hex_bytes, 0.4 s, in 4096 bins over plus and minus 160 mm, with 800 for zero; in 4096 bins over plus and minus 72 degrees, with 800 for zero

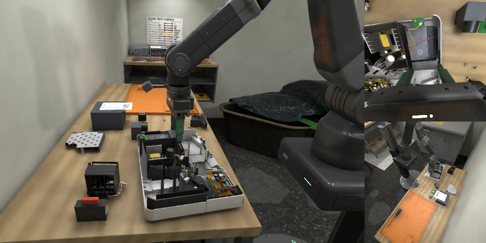R -2 308 603, 0 100 0, -23 0 97, 64. Camera 379, 2 41 91, 100 -5 0

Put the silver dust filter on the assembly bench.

7F57FF7A1800800800791
